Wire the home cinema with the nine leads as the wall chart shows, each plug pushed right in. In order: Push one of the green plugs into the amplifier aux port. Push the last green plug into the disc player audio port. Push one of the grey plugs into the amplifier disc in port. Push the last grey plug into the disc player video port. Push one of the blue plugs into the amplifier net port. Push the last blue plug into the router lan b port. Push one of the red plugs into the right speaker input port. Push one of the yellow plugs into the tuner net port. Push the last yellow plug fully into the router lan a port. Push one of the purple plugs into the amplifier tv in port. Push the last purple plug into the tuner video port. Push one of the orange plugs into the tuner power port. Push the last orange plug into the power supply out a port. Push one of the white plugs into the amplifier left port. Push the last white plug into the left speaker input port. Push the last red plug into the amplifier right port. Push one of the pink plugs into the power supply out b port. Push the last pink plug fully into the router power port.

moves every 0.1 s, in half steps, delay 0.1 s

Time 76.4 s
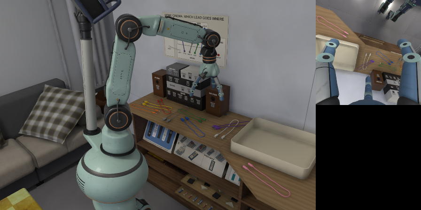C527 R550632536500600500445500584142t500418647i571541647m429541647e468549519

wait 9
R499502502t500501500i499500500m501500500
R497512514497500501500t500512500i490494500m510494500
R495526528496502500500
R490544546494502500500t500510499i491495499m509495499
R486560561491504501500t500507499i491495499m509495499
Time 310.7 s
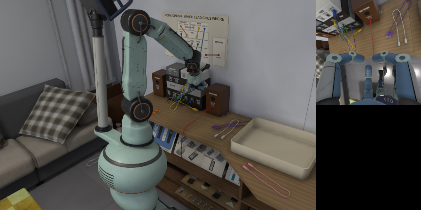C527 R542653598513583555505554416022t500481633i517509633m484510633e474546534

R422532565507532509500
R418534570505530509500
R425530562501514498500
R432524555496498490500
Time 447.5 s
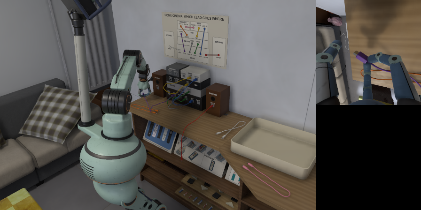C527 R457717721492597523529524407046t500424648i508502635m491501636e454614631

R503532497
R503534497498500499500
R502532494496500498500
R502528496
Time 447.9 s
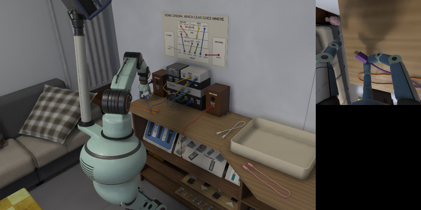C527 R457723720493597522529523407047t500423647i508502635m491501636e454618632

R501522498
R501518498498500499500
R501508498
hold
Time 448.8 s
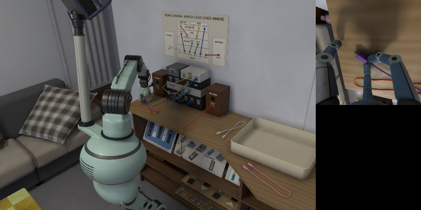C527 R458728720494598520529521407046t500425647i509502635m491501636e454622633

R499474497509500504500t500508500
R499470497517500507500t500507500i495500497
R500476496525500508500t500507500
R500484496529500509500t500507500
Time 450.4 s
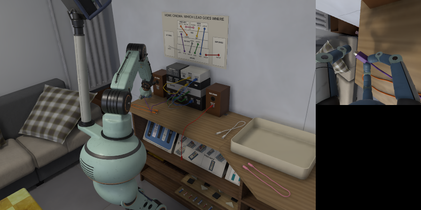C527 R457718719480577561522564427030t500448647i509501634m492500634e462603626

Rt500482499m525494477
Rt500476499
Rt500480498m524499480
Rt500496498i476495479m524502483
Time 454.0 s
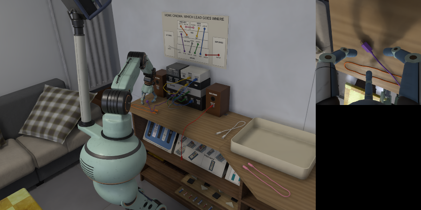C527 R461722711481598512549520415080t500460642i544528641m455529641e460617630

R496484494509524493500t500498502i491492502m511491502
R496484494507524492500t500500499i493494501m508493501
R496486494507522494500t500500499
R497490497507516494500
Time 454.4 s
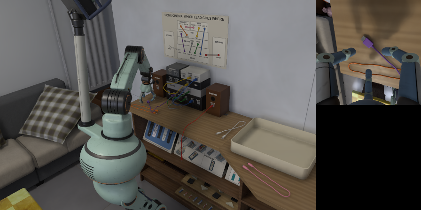C527 R461719710489597521535523409068t500458644i537521643m463522643e458607628

R499496497503508497500
hold
hold
R500500500
Rt500503497i494497493m505497493
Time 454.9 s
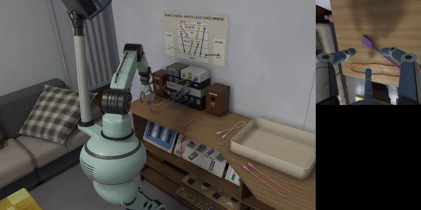C527 R461718709492597523530525408067t500459643i536521644m464521643e457604627

R503502503503502499500t500509493i489494489m510494489
R510502508504504500500t500513490i490494490m510494490
R513504510504506502500i491495495m509495495
R513506512504506502500i492495499m508495499
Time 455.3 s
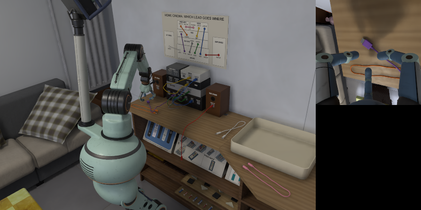C527 R462718711493596525528526408043t500470635i526515633m474515633e458604627

R513506512506506502500t500502499i495497500m505497500
R513504512506506502500t500503500i495497500m505497500
R511504509504506500500t500506500i496498500m504498500
R508504507t500506500
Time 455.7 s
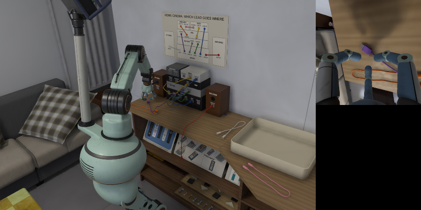C527 R464719713493595529524530407030t500474633i519511633m481511633e459606627

R503502503502502501500t500505500
Rt500500499i498499499m502499499
Rt500503497i494497496m506497496
Rt500502500i501500500m499500500
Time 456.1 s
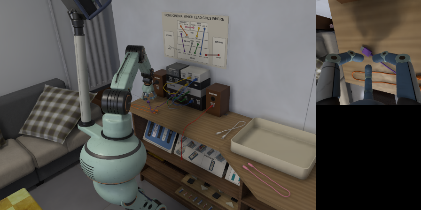C527 R465720714493595530522531407022t500479632i516509632m484509632e460606627

Rt500488506i502501501m498501501
Rt500475510
Rt500476508
Rt500483504
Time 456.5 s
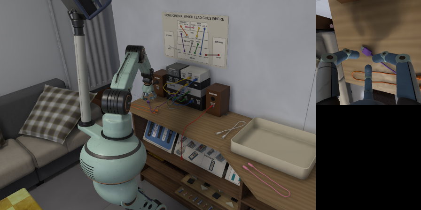C527 R465720714493595530522531407036t500459641i516510633m484509632e460606627

Rt500491502
Rt500496501
Rt500499500
Rt500501499
hold
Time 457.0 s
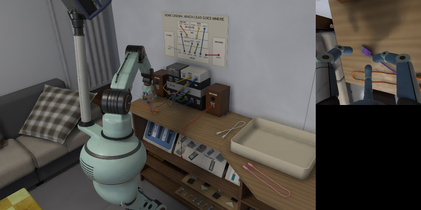C527 R465720714493595530522531407041t500453641i517510633m483509633e460606627

Rt500501499
Rt500501499
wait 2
R498514504
R497528507500502500500
R496536505
R497534503
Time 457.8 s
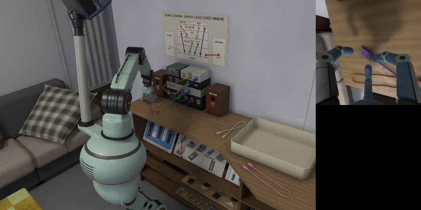C527 R465724715493595530521531407041t500453641i517510633m483509633e459609628

R499528502
R500520500
R502510501
hold
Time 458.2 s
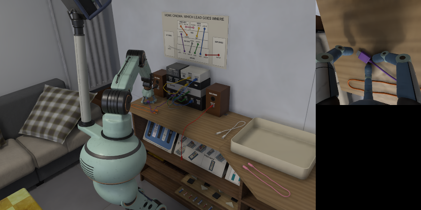C527 R465729715493595530522531407041t500453641i517510633m483509633e459614630

R500500500
hold
Ri493496502m507496502
hold
Ri493496501m507496501
Ri493496501m508495499
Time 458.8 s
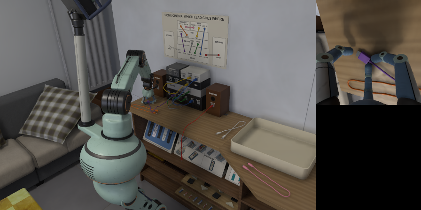C527 R465729715493595530521531407034t500453641i513507634m487507634e459614630

Ri491495499m509495498
Ri491495497m510495496
Ri489495494m511496494
Ri490497494
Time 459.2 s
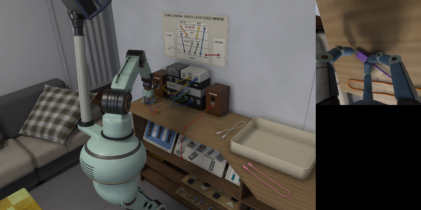C527 R465729715493595530521531407026t500453641i508502636m492502636e459614630

Rt500499501
Ri490499495m511499494
Rt500499501
Rt500499501
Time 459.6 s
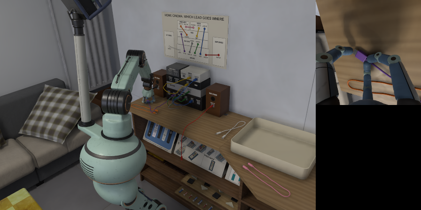C527 R465729715493595530521531407026t500452642i508501636m492501635e459614630

hold
R500498500
R500488500
R500474500
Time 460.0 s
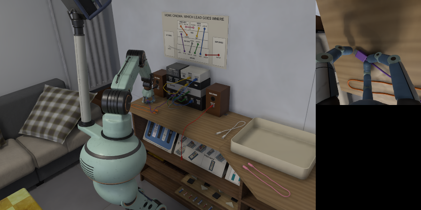C527 R465729715493595530521531407027t500451642i508501636m492501636e459614630

R500460500
R500456500
R500460500
R500470500
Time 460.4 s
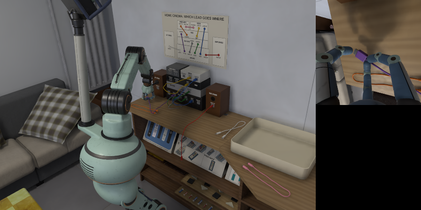C527 R464719715493595530521531407027t500451642i508501636m492501636e459607628

R500482500
hold
hold
hold
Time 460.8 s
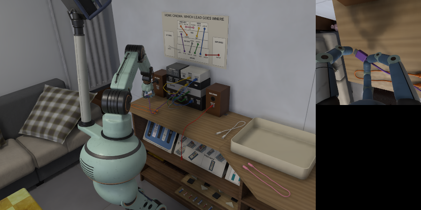C527 R464717715493595530521531407027t500451642i508501636m492501636e459606627

Rt500513499
Rt500524498
Rt500524497
Rt500520496
Rt500522493m511497493
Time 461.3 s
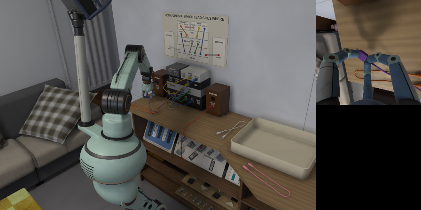C527 R464717715493595530521531407016t500468642i507502636m492502636e459606627

Rt500523493i490496494
Rt500523492i491494493m511494492
hold
hold
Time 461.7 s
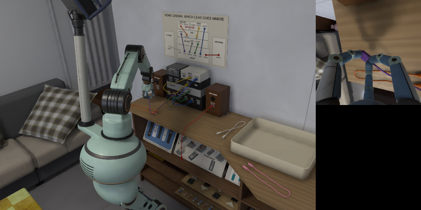C527 R464717715493595530521531407014t500475645i507506638m492506637e459606627

hold
R502486496503506503500
R504472491508512507500
R508458486513520512500
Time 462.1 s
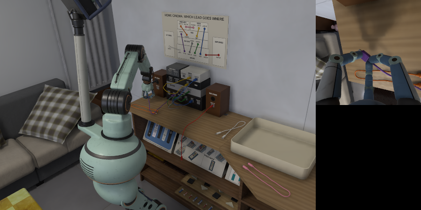C527 R465715714493595532518533407013t500476645i507506638m492507637e460602625

R510448480514526514500
R512438477518530514500
R516436476521536511500
R526436474523536503500
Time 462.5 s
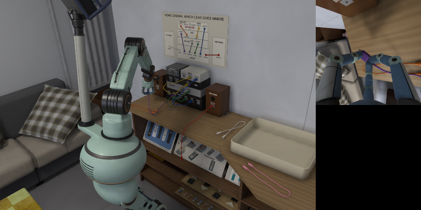C527 R466705711491590543499543410013t500476645i507506638m492507637e461592620

R537438472525534493500
R546444471525530480500
R552454474524526473500
R552466478521532476500
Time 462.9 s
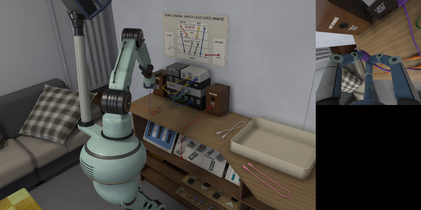C527 R476690705511578561480562424013t500477645i507506638m492507637e459576608

R550476484519540484500
R544482492516542492500
R543488500514538493500
R543494507511534494500
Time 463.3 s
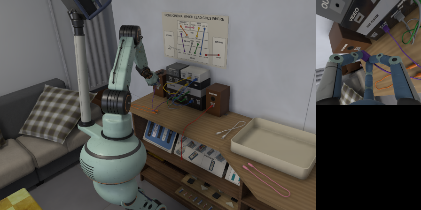C527 R487684702537567564468574441012t500477644i507506637m492507637e458575608

R542498513509532495500
R538502518507524494500
R534504518506518496500
R526504515505512498500
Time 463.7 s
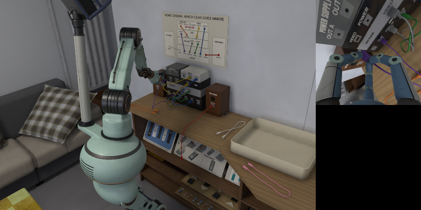C527 R497684705552562559460578453013t500477644i507506637m492507637e458580612

R519504512503506499500
R510504508501504498500
hold
hold
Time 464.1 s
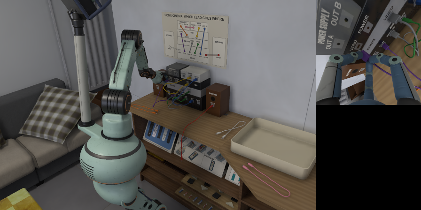C527 R500685707556561557458580456013t500477644i508507637m493507637e458582614

hold
hold
hold
hold
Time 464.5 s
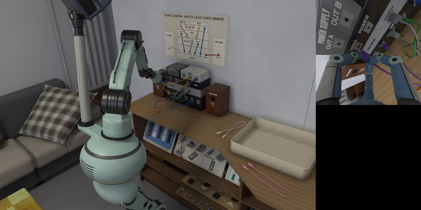C527 R500685707556560557458580457013t500477644i507507637m492507637e458582614

hold
Rt500499503
hold
Rt500500503
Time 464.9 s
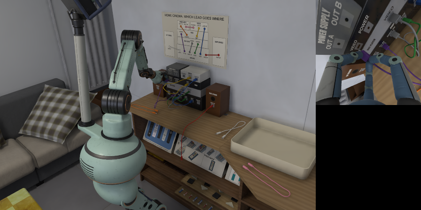C527 R500684707556560557458580457012t500475647i508504637m493504636e458582614

Rt500505500i490498494m511497493
Rt500508497m511499493
Rt500509494
hold
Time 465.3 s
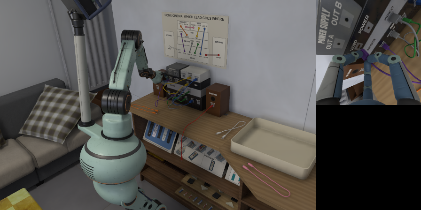C527 R500684707556560557458580457009t500477648i508502636m493502636e458582614

hold
hold
hold
R506500502499500508500
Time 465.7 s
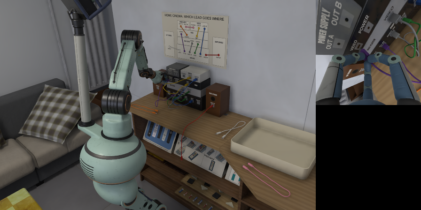C527 R500684707556560557458580457006t500482643i508502636m493502636e458582614

R508500507498500514500
R508498507500500517500
R508500507500500517500
R506500507498500514500
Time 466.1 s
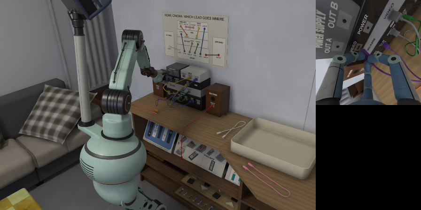C527 R501685708551565557452576456006t500482643i508502637m493502636e460582613

R504500506498498510500
R501498503500498506500
R500500500
hold
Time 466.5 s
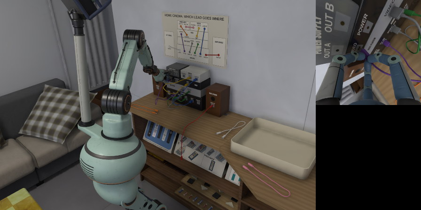C527 R502685709545569556446571455006t500483643i508502637m493502636e462581612

hold
R504500502
R505498504
R505498504
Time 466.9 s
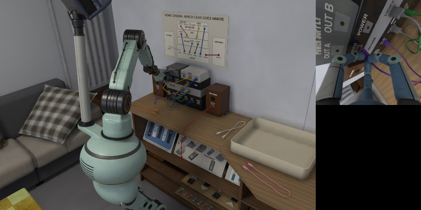C527 R502685709545570556446571455006t500483643i508502637m493502636e462581612

R505500504
R506500507
R506500507t500499498
R506500507t500496498
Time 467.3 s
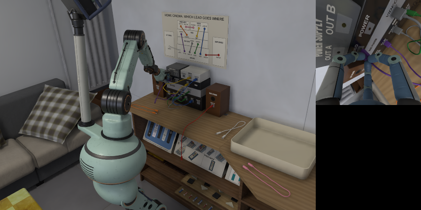C527 R503684710545570556446571455006t500483643i508503637m493503636e462582612

R506500507t500495499
Rt500500499
Rt500503500
Ri490496494
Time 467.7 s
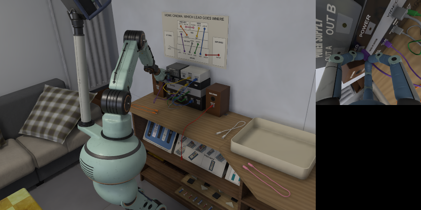C527 R503685711544570556446571455009t500480641i508504637m493504636e463583613

hold
hold
R506498502
R506496500
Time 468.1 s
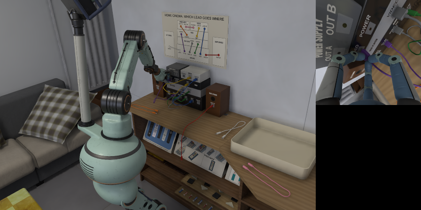C527 R503684711544570556446571455007t500482641i508504637m493504636e463583613

hold
hold
R504500506
R508500507
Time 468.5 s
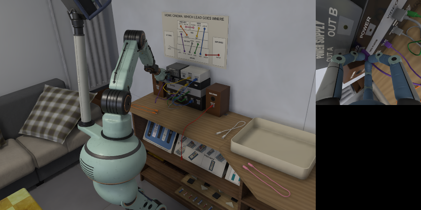C527 R504684711544570556446571455007t500482641i508503637m493504636e463582612

R508498507
R510498508
hold
hold
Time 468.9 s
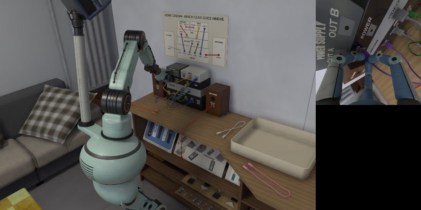C527 R504684711544570556446571455007t500482641i508504637m493504636e463583612

hold
hold
hold
hold
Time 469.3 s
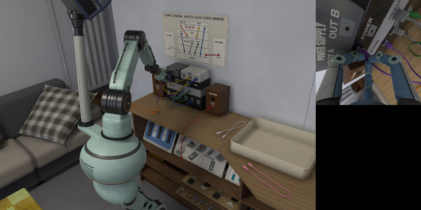C527 R505684711544570556446571455007t500482641i508504637m493504636e463583613

R505500509
R508500512
R509500510
R511500511
hold
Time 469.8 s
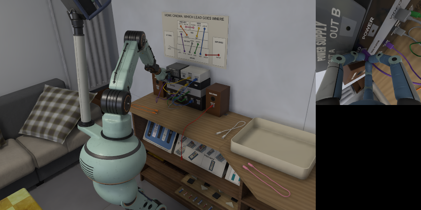C527 R505684712544570556446571455008t500482641i508505637m493505636e463583613

hold
hold
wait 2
R510504508
R511506511
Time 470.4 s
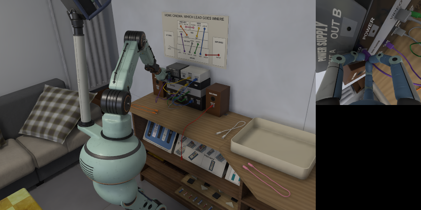C527 R505684712544570556446571455008t500482641i508506637m493506636e463583613

hold
hold
Rt500507493i501500496m498500496
R510502508t500498492i509505495m490504495
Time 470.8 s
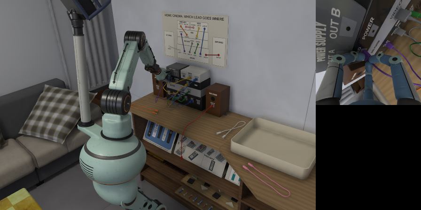C527 R505684712544570556446571455008t500484639i508506636m492506635e463584613

R503490499i511505495m488505496
R491476485t500495497i511504497m489504497
R470462466499502502500i504502500m496502500
R456458450497504503500i500500502m501500502
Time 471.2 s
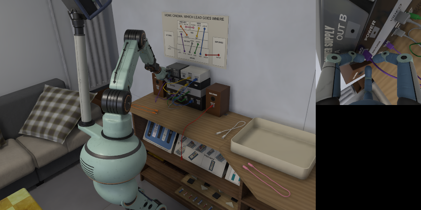C527 R504681711545570556445571455025t500481633i518510630m481510630e463581612

R441476433493508506500i498499502
R429500419491512511500
R426524416489524517500
R430542422487538521500
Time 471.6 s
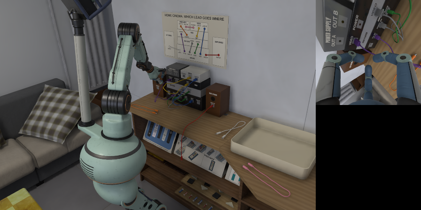C527 R491677695544575550438565457023t500481632i517510632m483510633e457571603

R438550434487544521500
R446552441488548519500
R453550446489550517500
R458548450488550514500
